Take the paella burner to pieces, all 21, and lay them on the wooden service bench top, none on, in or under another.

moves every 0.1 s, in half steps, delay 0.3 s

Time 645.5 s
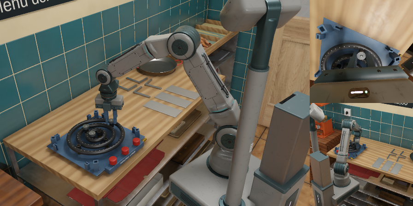C532 R456697524498600505600502509024e527594497

R500498502500384500500
R500498502500382500500
R500498502500382500500
R500498502500382500500
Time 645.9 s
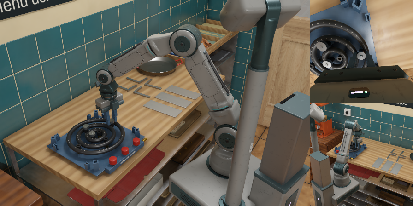C532 R454697524495600501556502583024e529595502

R500498500500382500500
R500496500500382500500
R500496500500382500500
R500496500500382500500e512512539
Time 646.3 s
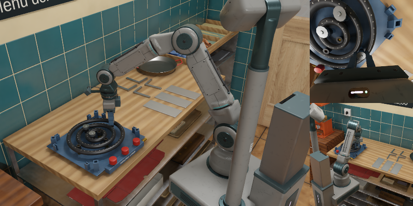C532 R453697523496600497470502596024e531596508

R500496500498382500500
R500498498498382500500
R500498498500382500500
R500498498500382500500
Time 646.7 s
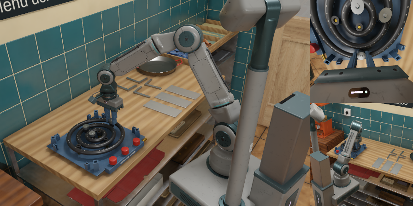C532 R453697522500600495407502537024e533598516

R500498498500382500500
R502498500498382500500
R502498500498384500500
R502498500498388500500
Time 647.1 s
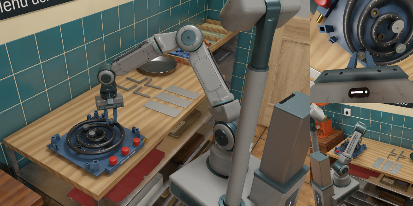C532 R454697521504600497413502450024e535602524

R502498500500400500500
R502498500500440500500
R502498500500480500500
hold
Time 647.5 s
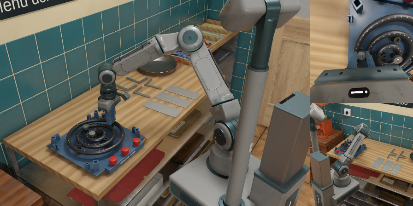C532 R456697521505600500472502404024e537606530

hold
R502498500500500500515
R502498500500500500512
hold
